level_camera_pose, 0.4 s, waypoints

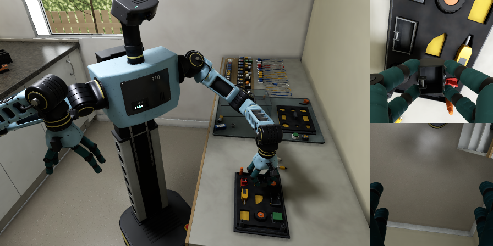R -323 491 522, 0 100 0, 100 0 -1, 112, tips 19 -66 131, 19 66 131, -19 66 131, -19 -66 131. L 256 775 702, 0 100 0, -100 0 -9, 26, tips 18 22 130, 19 -21 131, -19 -21 131, -19 22 131. Base. Camera 881, -3 58 82, 100 5 0
R419623380500600500600500499112t500500500i500500500m500500500r500500500 L564694425500600500400500491026t500500500i500500500m500500500r500500500 B500500500

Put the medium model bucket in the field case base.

L547697403500600500401500515011t500489497i500518494m500519492r500482494
